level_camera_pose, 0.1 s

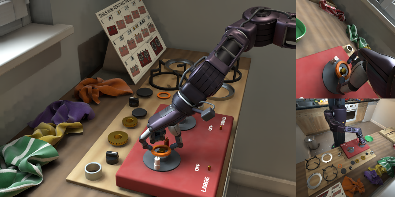R 34 500 640, 0 100 -6, -100 0 -5, 26, tips 13 13 91, 13 66 92, 5 38 53, -9 35 47, -19 35 43. Base. Camera 586, 0 49 87, 100 0 0
R509625410500600494400500495026t500500500i500500500m500500500r500500500l500500500 B500500500

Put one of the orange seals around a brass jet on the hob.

R509625410500600497400500495011t500504499i501493498r500499501
